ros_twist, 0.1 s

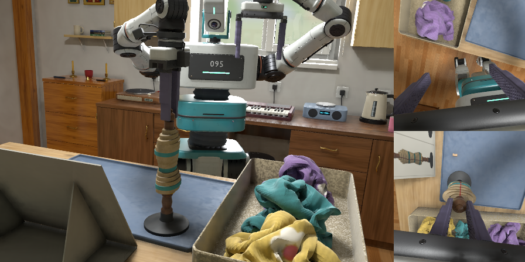R 597 -173 315, 0 0 -100, -89 46 0, 29. L 280 120 455, 0 0 -100, 0 -100 0, 128. Base. Camera 1515 -181 514, -96 8 -25, 8 100 4

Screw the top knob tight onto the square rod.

right_twist: {linear: {x: 0.000, y: 0.000, z: 0.000}, angular: {x: 0.00, y: 0.00, z: -0.33}}
right_gripper: {position: 0.023}
left_twist: {linear: {x: 0.000, y: 0.000, z: 0.000}, angular: {x: 0.00, y: 0.00, z: 0.00}}
left_gripper: {position: 0.128}
cmd_vel: {linear: {x: 0.000, y: 0.000}, angular: {z: 0.00}}
